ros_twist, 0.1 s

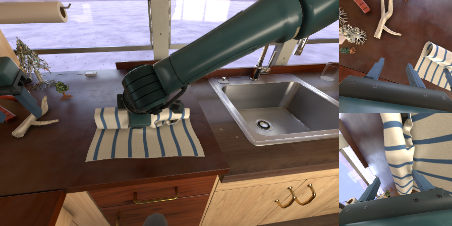R 476 68 1058, 68 26 -68, -70 -2 -71, 86. L 401 302 1115, 24 5 -97, 19 -98 0, 60. Base. Camera 114 -6 1327, 78 -6 -63, -8 -100 0

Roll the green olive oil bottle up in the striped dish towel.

right_twist: {linear: {x: 0.049, y: 0.000, z: 0.038}, angular: {x: -0.03, y: 1.36, z: -0.02}}
right_gripper: {position: 0.086}
left_twist: {linear: {x: 0.000, y: 0.000, z: 0.000}, angular: {x: 0.00, y: 0.00, z: 0.00}}
left_gripper: {position: 0.060}
cmd_vel: {linear: {x: 0.000, y: 0.000}, angular: {z: 0.00}}
